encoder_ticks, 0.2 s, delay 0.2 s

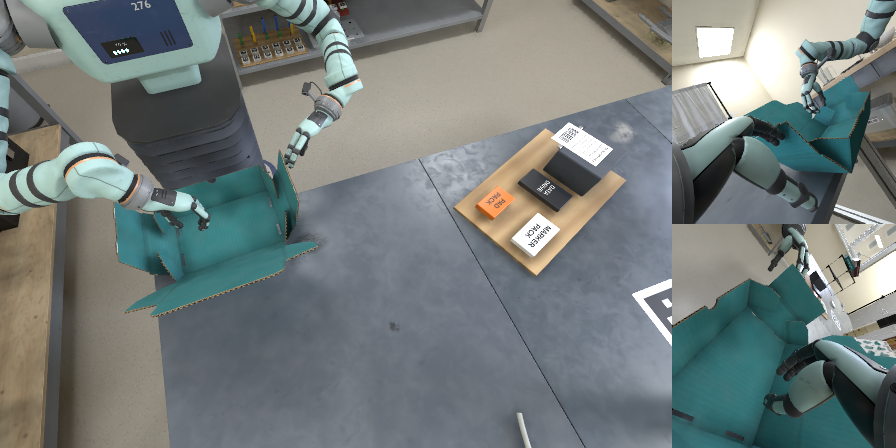R joints 57 36 -47 113 85 -88 17, 446 -14 859, 12 -8 -99, 20 98 -5, 29, tips 13 19 104, 17 60 105, 3 62 105. L joints -19 39 12 131 111 -53 -29, 346 240 858, 29 -55 -78, -66 48 -58, 78, tips 13 6 104, 17 -84 105, 3 -85 105. Torso joints 204. Base. Camera 868 176 1483, -46 14 -88, 31 95 -2
2694,2458,1515,3331,3013,1050,2244,29,13,19,104,17,60,105,3,62,105,1837,2487,2186,3535,3312,1443,1719,78,13,6,104,17,-84,105,3,-85,105,204,0,0,2048

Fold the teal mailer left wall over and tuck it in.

2703,2497,1541,3312,3092,1034,2084,29,12,18,104,17,60,105,3,60,106,1837,2488,2186,3535,3312,1443,1720,78,13,6,104,17,-84,105,3,-84,105,204,0,0,2048
